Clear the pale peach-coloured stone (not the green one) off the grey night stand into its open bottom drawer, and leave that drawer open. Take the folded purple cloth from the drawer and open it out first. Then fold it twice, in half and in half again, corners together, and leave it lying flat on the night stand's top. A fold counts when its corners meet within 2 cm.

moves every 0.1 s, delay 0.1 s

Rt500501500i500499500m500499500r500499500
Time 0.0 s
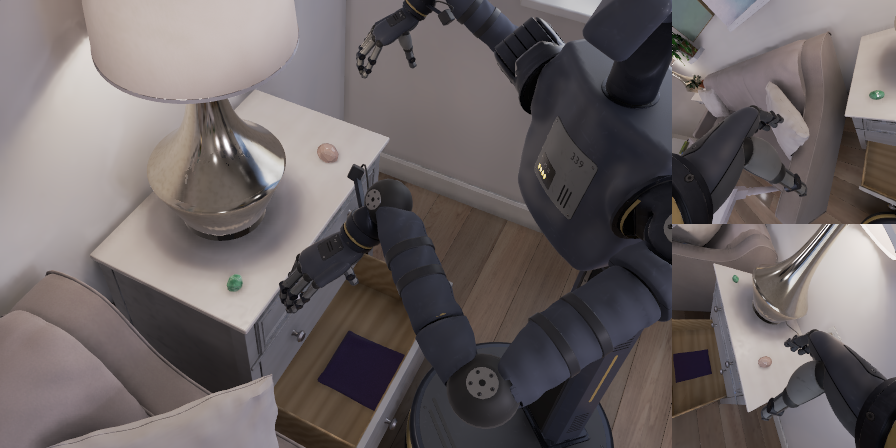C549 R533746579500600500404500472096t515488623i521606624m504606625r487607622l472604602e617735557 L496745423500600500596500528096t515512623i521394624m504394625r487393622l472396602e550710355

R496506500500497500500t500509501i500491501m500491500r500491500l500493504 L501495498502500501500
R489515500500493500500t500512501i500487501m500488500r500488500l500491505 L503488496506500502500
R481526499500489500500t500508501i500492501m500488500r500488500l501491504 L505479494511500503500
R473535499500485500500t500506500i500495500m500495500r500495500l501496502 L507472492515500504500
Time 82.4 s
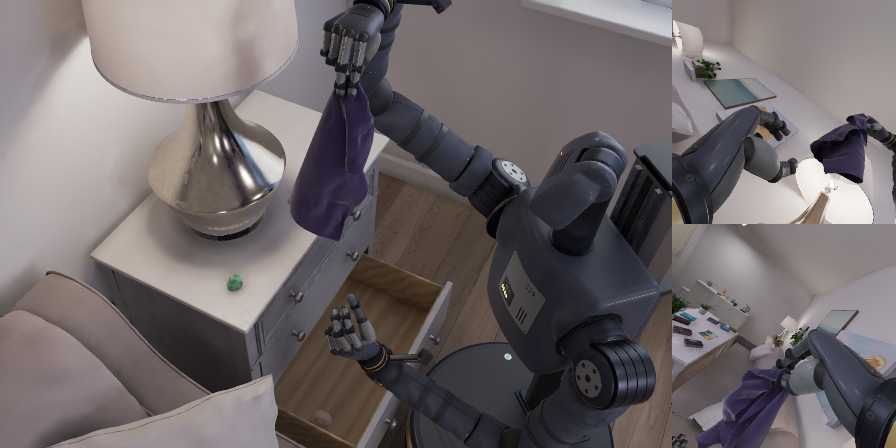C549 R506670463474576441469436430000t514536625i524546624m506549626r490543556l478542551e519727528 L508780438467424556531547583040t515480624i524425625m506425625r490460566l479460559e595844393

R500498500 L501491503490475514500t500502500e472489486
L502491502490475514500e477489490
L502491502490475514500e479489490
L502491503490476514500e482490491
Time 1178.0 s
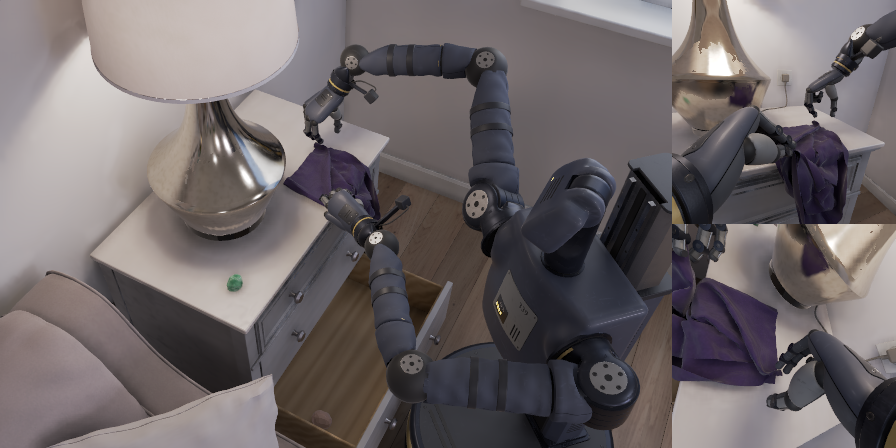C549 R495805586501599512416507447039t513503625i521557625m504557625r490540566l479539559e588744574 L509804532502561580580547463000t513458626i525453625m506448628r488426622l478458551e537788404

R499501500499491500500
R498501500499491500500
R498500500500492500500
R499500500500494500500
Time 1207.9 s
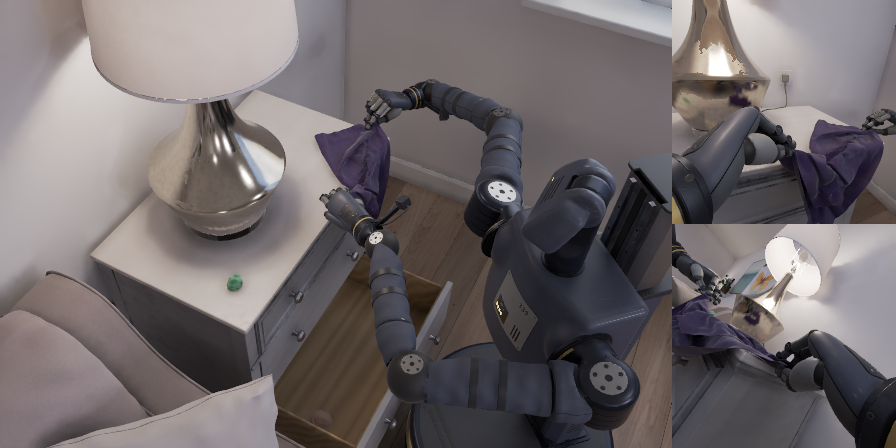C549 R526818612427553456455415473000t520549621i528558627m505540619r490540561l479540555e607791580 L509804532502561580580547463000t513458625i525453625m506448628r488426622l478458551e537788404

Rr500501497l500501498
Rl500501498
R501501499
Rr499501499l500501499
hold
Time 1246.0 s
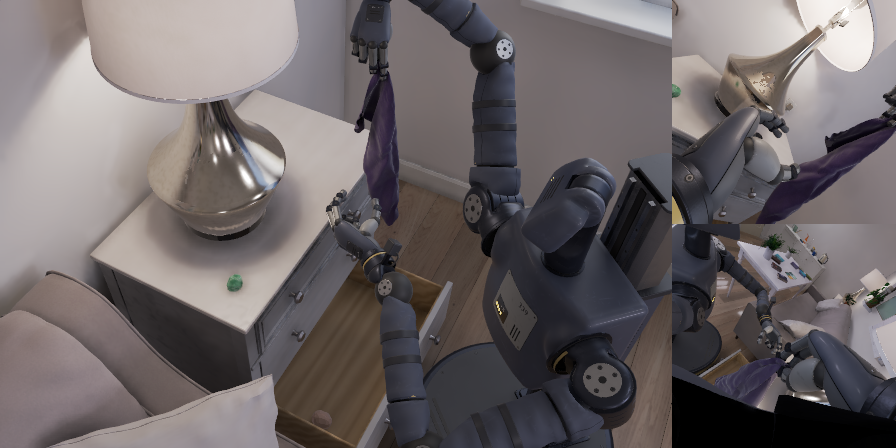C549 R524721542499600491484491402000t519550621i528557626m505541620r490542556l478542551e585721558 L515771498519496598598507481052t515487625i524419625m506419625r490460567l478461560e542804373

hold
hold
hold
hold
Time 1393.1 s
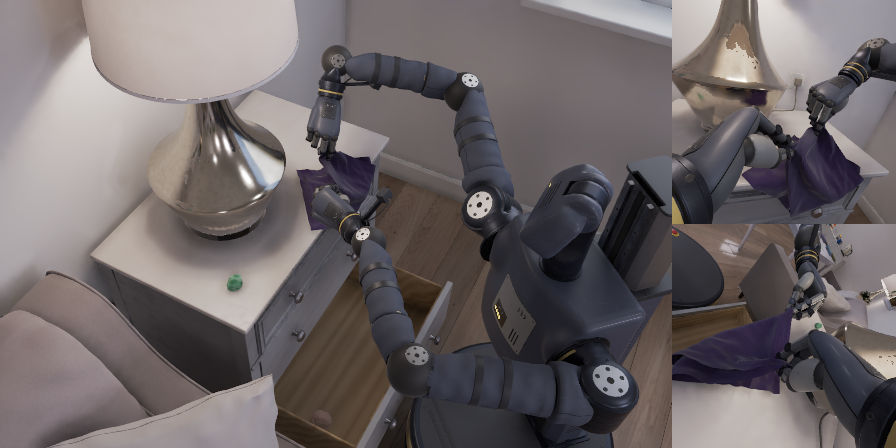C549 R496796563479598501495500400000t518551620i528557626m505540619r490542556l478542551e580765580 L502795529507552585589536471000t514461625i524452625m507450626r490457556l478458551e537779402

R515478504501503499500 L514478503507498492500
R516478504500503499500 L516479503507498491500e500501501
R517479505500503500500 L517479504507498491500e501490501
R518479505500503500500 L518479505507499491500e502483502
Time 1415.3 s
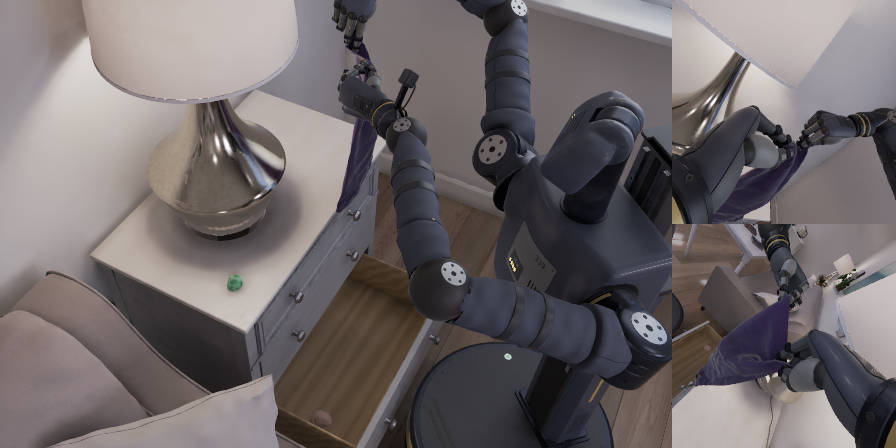C549 R511719563475597498467490406000t518551620i528557626m505540619r490542556l478542551e593712576 L517711530517517597598510481000t514460625i524452625m507450626r490457556l478458551e541716401

R504504492496505502500 L502490495
R503503493497504502500 L501492496
R502502495 L500494497
R501501497499501501500 L500496497
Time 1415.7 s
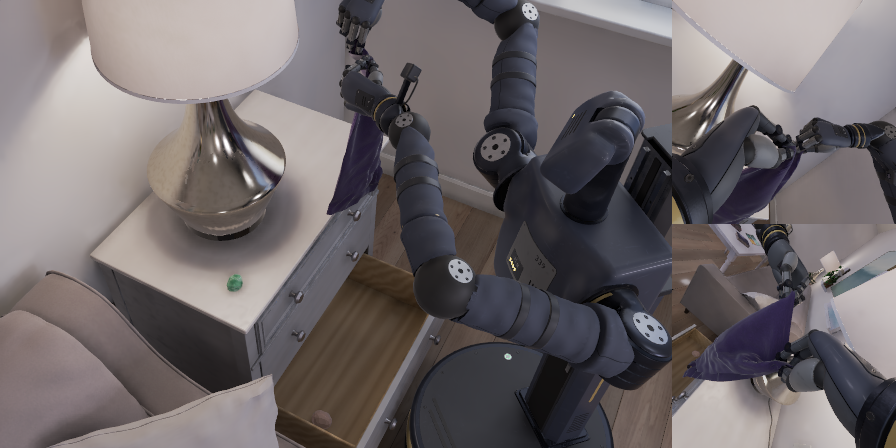C549 R512720559472596495461483409000t518551620i528557626m505540619r490542556l478542551e600715576 L517707529518517597598509481000t514460625i524452625m507450626r490457556l478458551e543713399

L500498498
R500501500500501500500 L500499499500500499500
hold
hold
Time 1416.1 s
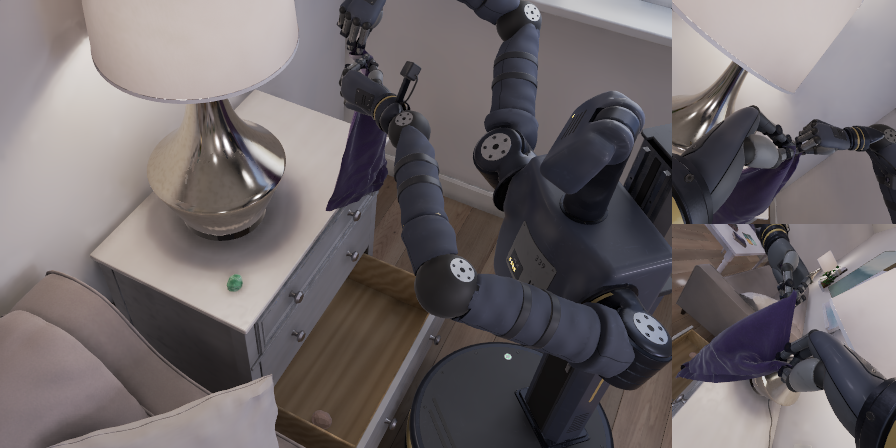C549 R512720559471596494460482410000t518551620i528557626m505540619r490542556l478542551e601715576 L517707528518517597598508481000t514460625i524452625m507450626r490457556l478458551e543712399

R500500501
hold
hold
hold
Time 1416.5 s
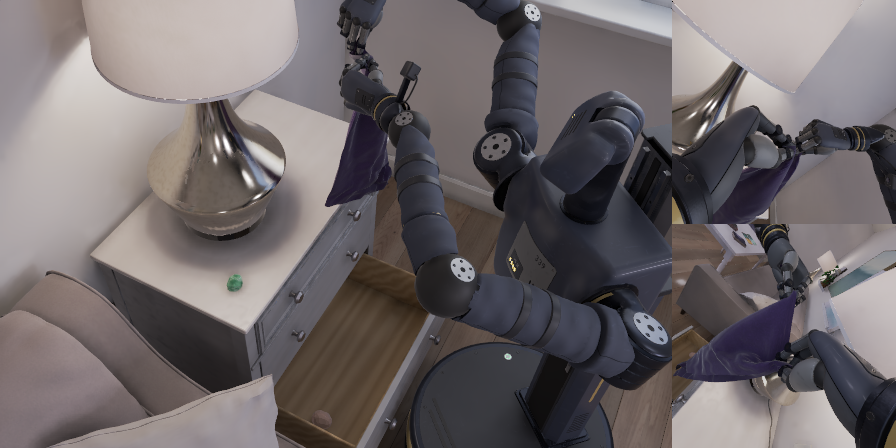C549 R513720559471596494460482410000t518551620i528557626m505539619r490542556l478542551e601715576 L517707528518517597598508481000t514460625i524452625m507450626r490457556l478458551e543712399

hold
hold
hold
hold
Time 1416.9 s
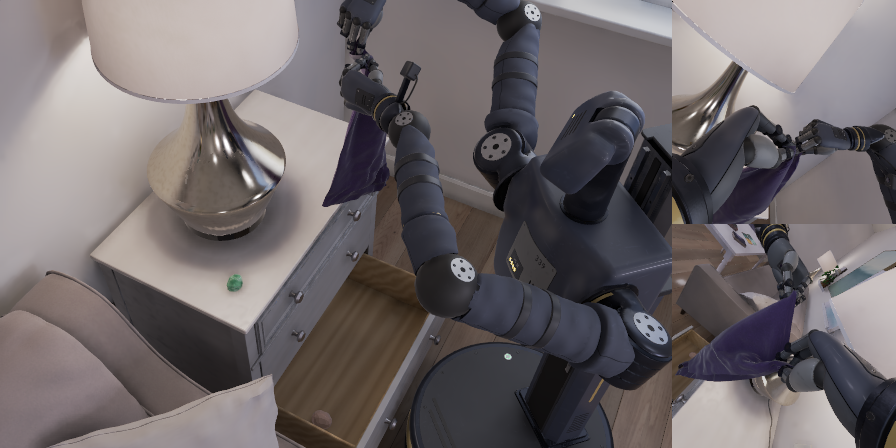C549 R513720559471596494460482410000t518551620i528557626m505539619r490542556l478542551e601715576 L517707528518517597598508481000t514460625i524452625m507450626r490457556l478458551e543712399

hold
hold
hold
hold
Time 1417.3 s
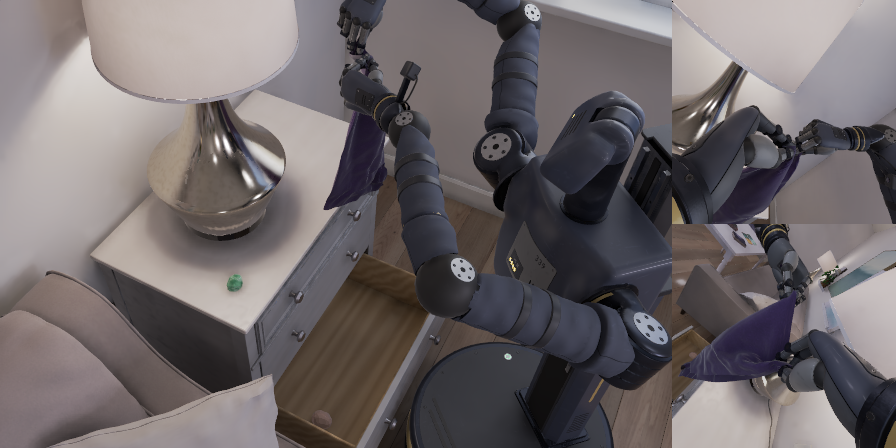C549 R513720559471596494460482410000t518551620i528557626m505539619r490542556l478542551e601715576 L517707528518517597598508481000t514460625i524452625m507450626r490457556l478458551e543712399

hold
hold
hold
hold
hold
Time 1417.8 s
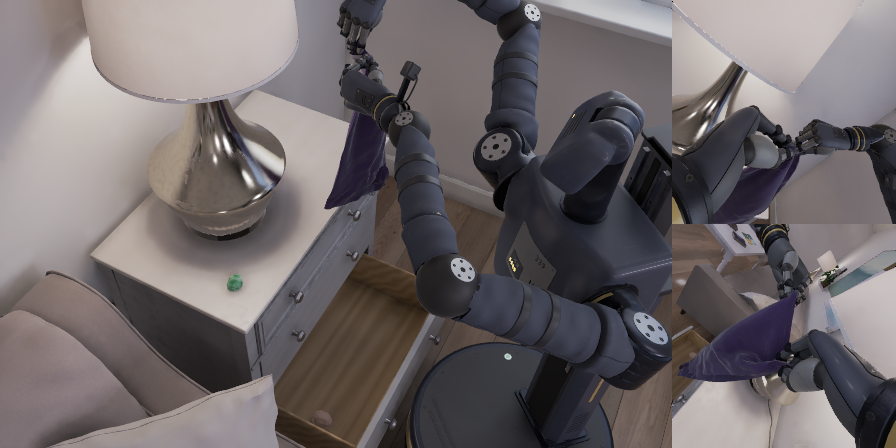C549 R513720559471596494460482410000t518551620i528557626m505539619r490542556l478542551e601715576 L517707528518517597598508481000t514460625i524452625m507450626r490457556l478458551e543712399

hold
hold
hold
hold
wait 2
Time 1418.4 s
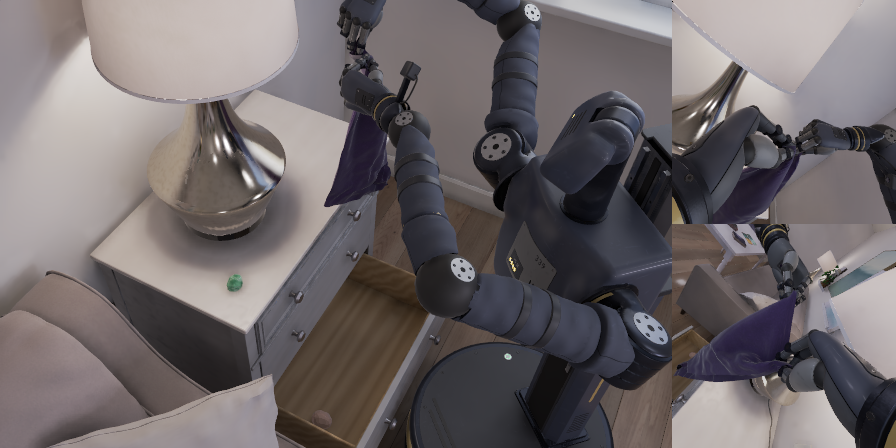C549 R513720559471596494460482410000t518551620i528557626m505539619r490542556l478542551e601715576 L517707528518517597598508481000t514460625i524452625m507450626r490457556l478458551e543712399

hold
hold
hold
hold
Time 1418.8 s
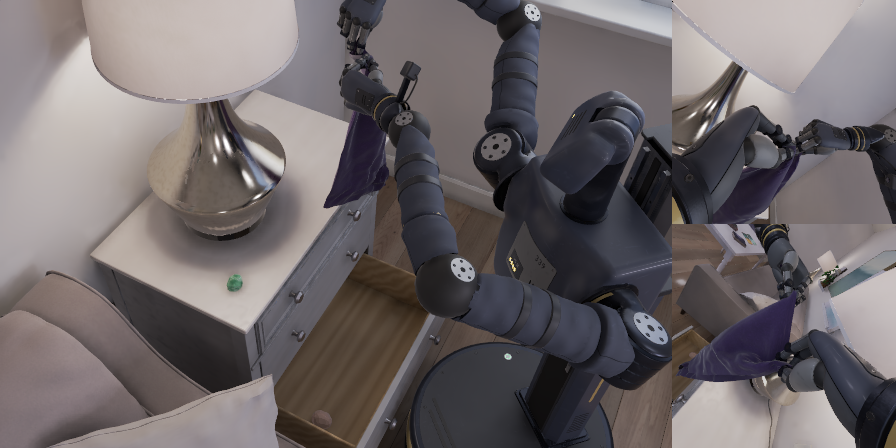C549 R513720559471596494460482410000t518551620i528557626m505539619r490542556l478542551e601715576 L517707528518517597598508481000t514460625i524452625m507450626r490457556l478458551e543712399

hold
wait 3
R498500502 L499501500
R496499503500499500500 L498504500501500500500
R493499506499499501500 L495507501
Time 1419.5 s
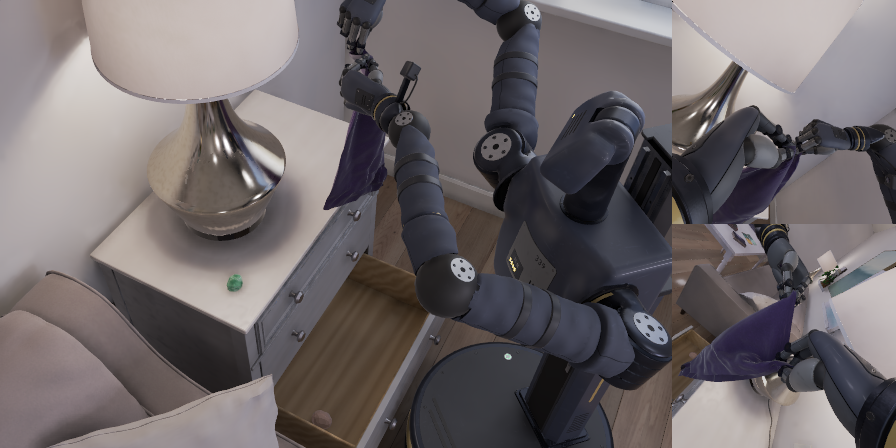C549 R512720559471596494460482410000t518551620i528557626m505539619r490542556l478542551e601715576 L517707528518517597598508481000t514460625i524452625m507450626r490457556l478458551e543712399

R490499508498500501500 L492510502501499500500
R487498509497500502500 L489513503502499500500
R484497509496499502500 L487514502502499500500
R483498506496499502500 L486513501502499500500
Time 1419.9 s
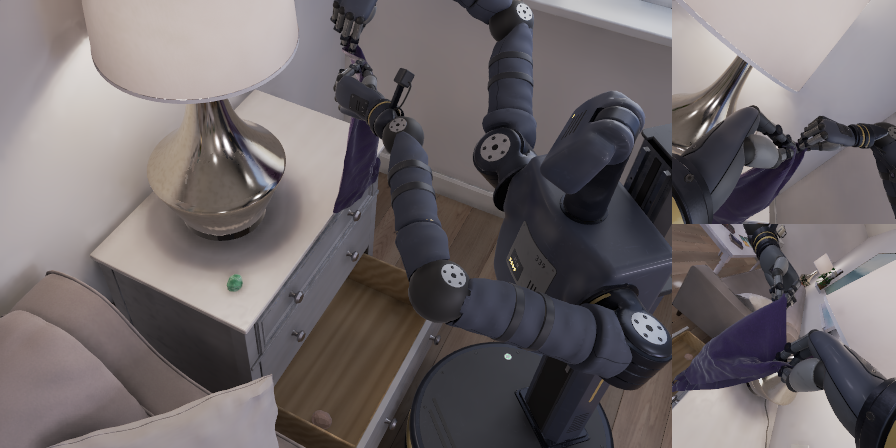C549 R508719562469595491461479410000t518551620i528557626m505539619r490542556l478542551e596716577 L514711530517515597598508482000t514460625i524452625m507450626r490457556l478458551e541718400

R482499503495499502500 L485512500
R482500502494499503500 L485509500501499500500
R482503501493499503500 L484507499e500502501
R481504499492499503500 L483506498500499500500e500500502
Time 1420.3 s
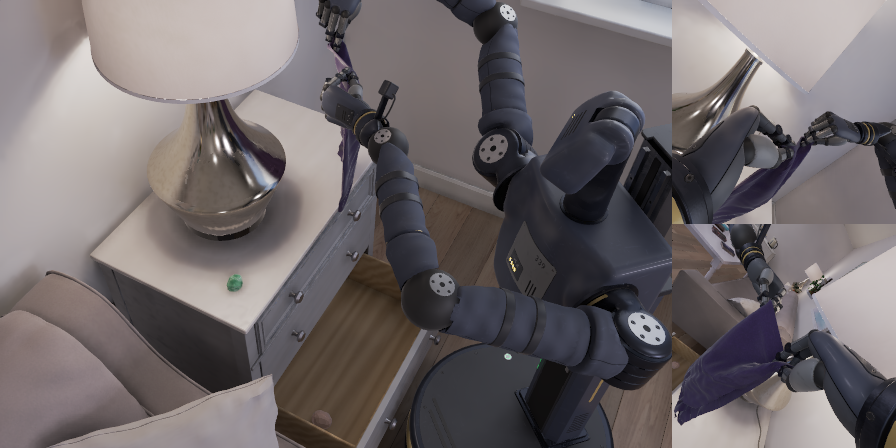C549 R500719564467593482464470412000t518551620i528557626m505539619r490542556l478542551e588718579 L507716530515513598598509483000t514460625i524452625m507450626r490457556l478458551e539725402

R480505498492499503500 L482505497500499500500e500501501
R480505497491499502500 L481505495501499499500
R480505496490499500500e479516502 L481504494
R480504496489499499500 L482504494502499500500
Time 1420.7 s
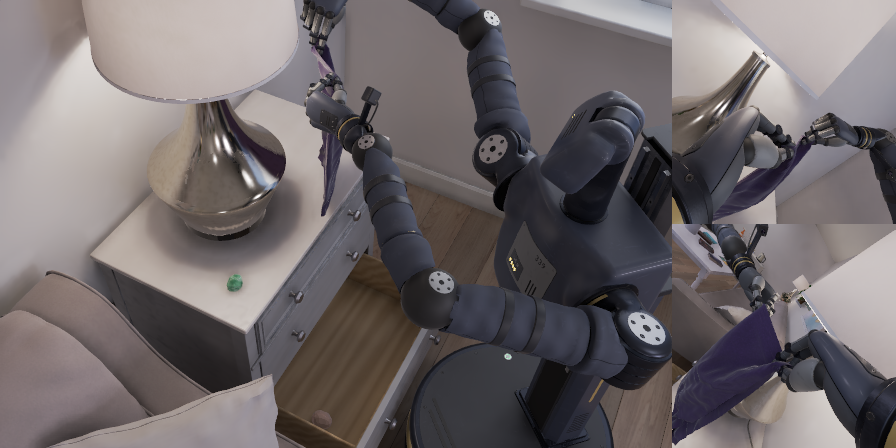C549 R491721563464588470466458416000t518551620i528557626m505539619r490542556l478542551e581723580 L499719529514512598598509485000t514460625i524452625m507450626r490457556l478458551e539725402

R480504495489499498500 L482503494502498500500
R481505495490499496500 L482504493502499500500
R484505495492498495500 L483504493502500500500
R487505496494499496500 L485504494
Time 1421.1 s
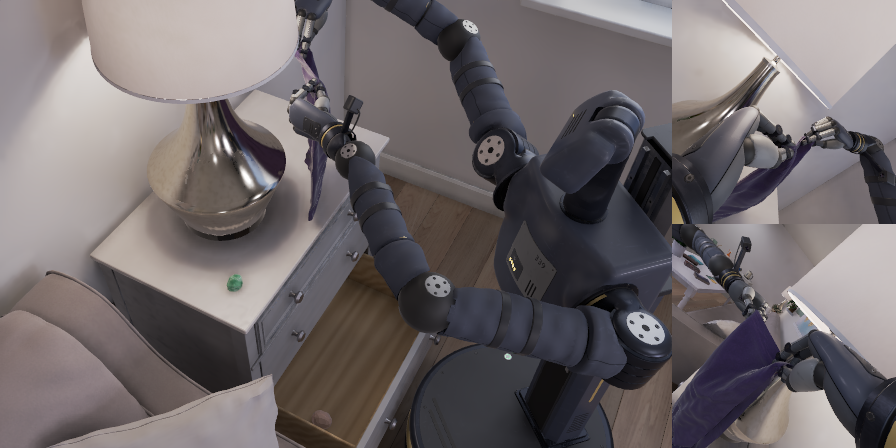C549 R483723561468583455466446423000t518551620i528557626m505539619r490542556l478542551e570730580 L491720526513510599599509486000t514460625i524452625m507450626r490457556l478458551e538728402

R489504498495500496500 L488503495501499499500
R493502498 L492502497
R497501498498500499500 L496501498501500500500
R499499499
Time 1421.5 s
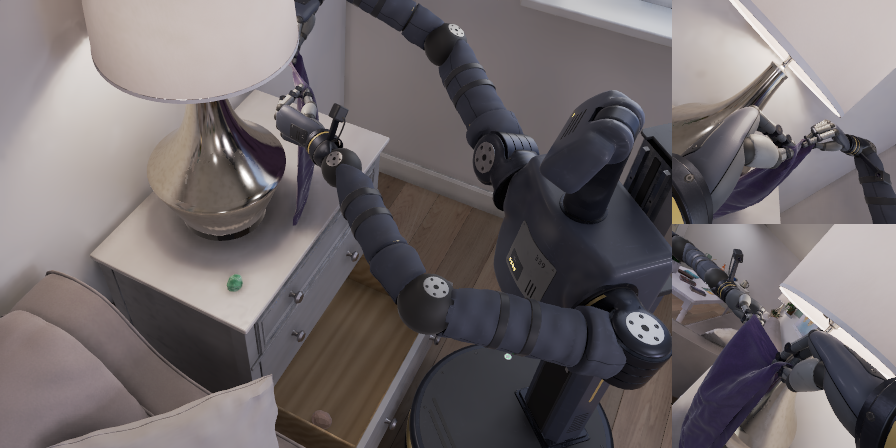C549 R478725559473582449464442427000t518551620i528557626m505539619r490542556l478542551e564731579 L485722524512508599599508487000t514460625i524452625m507450626r490457556l478458551e538729403

R499500500
L500500499
hold
hold
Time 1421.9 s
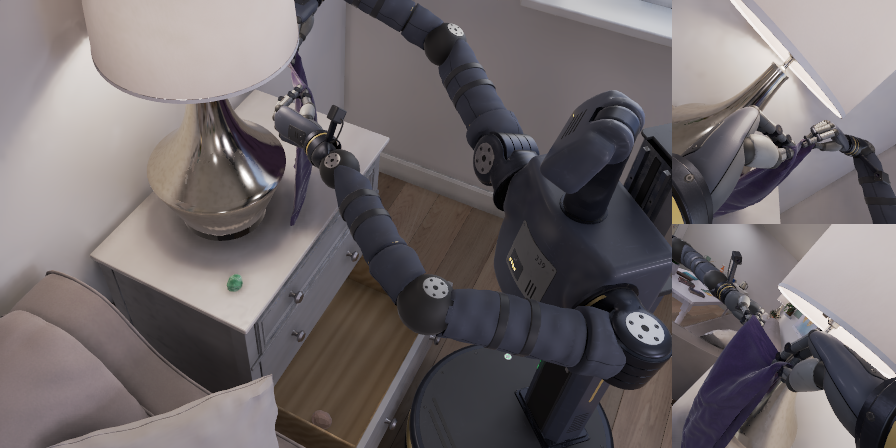C549 R477725559473581448464441428000t518551620i528557626m505539619r490542556l478542551e564730578 L485722524512508599599508487000t514460625i524452625m507450626r490457556l478458551e538729403

hold
hold
hold
hold
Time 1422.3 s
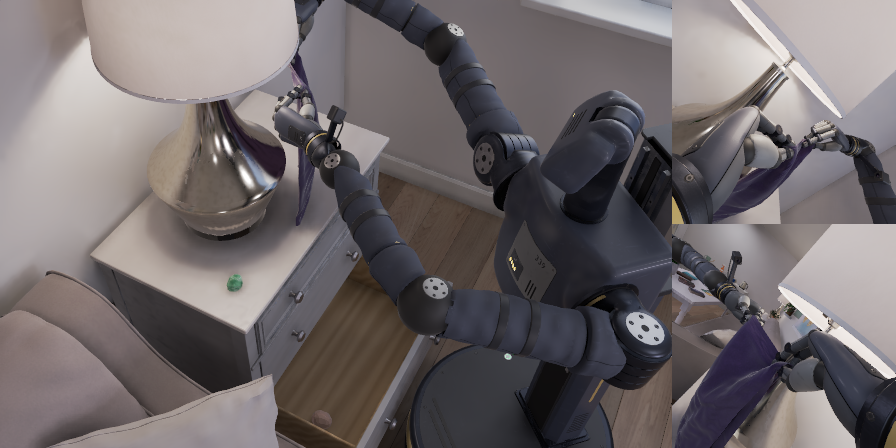C549 R477725559473581448464441428000t518551620i528557626m505539619r490542556l478542551e564730578 L485722524512508599599508487000t514460625i524452625m507450626r490457556l478458551e538729403

hold
hold
hold
hold
